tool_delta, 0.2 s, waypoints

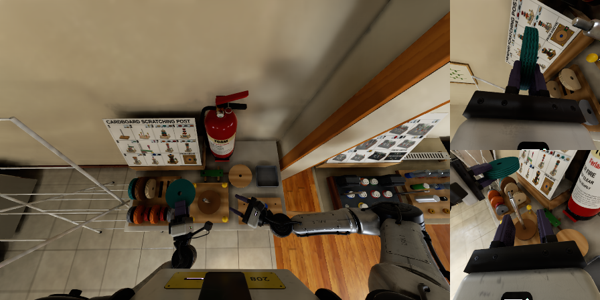R 43 629 17, -86 28 43, 44 0 90, 42. L -169 624 12, -19 10 98, 11 99 -8, 17. Base. Head 0 69. Camera 911, 0 93 36, 100 0 0

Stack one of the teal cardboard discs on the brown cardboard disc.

R500500500 L522499486509508509494 B500500500
